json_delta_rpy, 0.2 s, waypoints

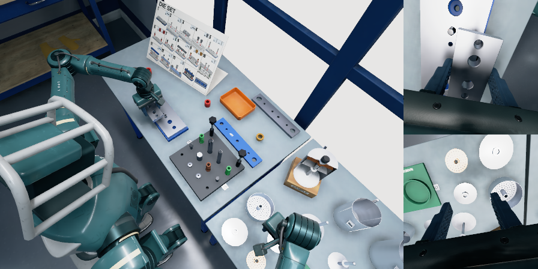R 401 -398 1056, 0 0 -100, 0 100 0, 62. L 375 298 928, 0 1 -100, -100 0 0, 56. Base. Camera 191 -316 1808, 29 38 -88, 80 -60 1

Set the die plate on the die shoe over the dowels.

{"right": {"position": {"x": -0.2, "y": -0.3, "z": -0.1}}, "left": {"position": {"x": 20.9, "y": -0.4, "z": -1.0}, "rotation": {"roll": -0.4, "pitch": 0.3, "yaw": -0.5}, "grip": 0.42}, "base": {"forward": -0.2, "left": 0.2, "turn_left": 0.0}}
